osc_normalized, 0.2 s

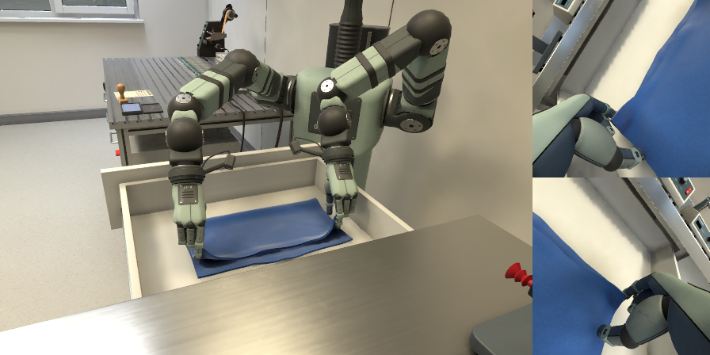R 694 -110 798, -1 0 -100, 84 54 -1, 24, tips 13 14 104, 13 65 105, 6 37 62, -9 34 56. L 489 98 799, -1 0 -100, -84 -55 1, 24, tips 13 -14 104, 13 -65 105, 5 -37 62, -9 -34 56. Camera 1155 200 1221, -83 -32 -45, -38 92 4

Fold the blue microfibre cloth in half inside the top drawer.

[0.005, 0.002, 0.111, 0.000, 0.000, 0.000, 0.40, 0.000, 0.000, 0.000, 0.000, 0.000, 0.000, 0.000, 0.000, 0.000, 0.000, 0.000, 0.000, -0.001, -0.001, 0.109, 0.000, 0.000, 0.000, 0.39, 0.000, 0.000, 0.000, 0.000, 0.000, 0.000, 0.000, 0.000, 0.000, 0.000, 0.000, 0.000]
